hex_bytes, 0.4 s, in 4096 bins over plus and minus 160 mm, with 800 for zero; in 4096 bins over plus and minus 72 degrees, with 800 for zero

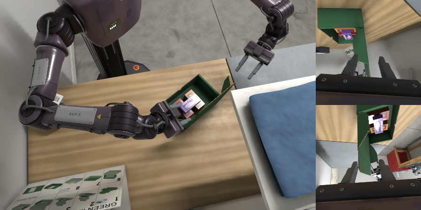R 92 766 236, 62 67 41, -52 -4 85, 50. L 367 851 443, -55 47 -69, 71 -17 -68, 50. Base. Camera 1054, 1 94 33, 100 -1 0

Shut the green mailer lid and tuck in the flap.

5ED6C98BF73887977E8B482888F7EE8967EA8D08C1800800800
